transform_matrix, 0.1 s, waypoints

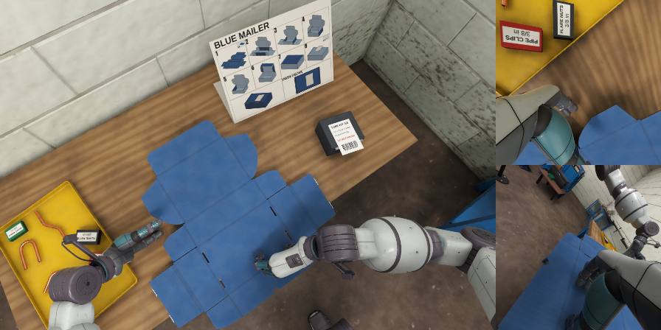R 473 -35 16, 34 3 -94, 8 99 6, 61, tips 22 18 153, 30 98 155, 5 99 154. L 734 219 90, 8 -96 -26, -16 -27 95, 119, tips 21 14 152, 30 -128 154, 5 -130 155. Base. Camera 483 57 978, 28 -18 -94, -56 -83 0
right matrix: -0.938 0.083 0.338 0.473 0.097 0.995 0.026 -0.035 -0.334 0.057 -0.941 0.016; gripper: 0.061; thumb: 0.022 0.018 0.153; index: 0.030 0.098 0.155; middle: 0.005 0.099 0.154
left matrix: 0.984 -0.159 0.082 0.734 0.037 -0.269 -0.963 0.219 0.175 0.950 -0.258 0.090; gripper: 0.119; thumb: 0.021 0.014 0.152; index: 0.030 -0.128 0.154; middle: 0.005 -0.130 0.155
base: 0.000 0.000 0.000

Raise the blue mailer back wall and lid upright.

right matrix: -0.939 0.074 0.336 0.474 0.090 0.995 0.033 -0.037 -0.332 0.062 -0.941 0.014; thumb: 0.023 0.017 0.153; index: 0.030 0.099 0.155
left matrix: 0.983 -0.166 0.082 0.732 0.034 -0.272 -0.962 0.208 0.182 0.948 -0.262 0.090; index: 0.030 -0.130 0.154; middle: 0.006 -0.131 0.155
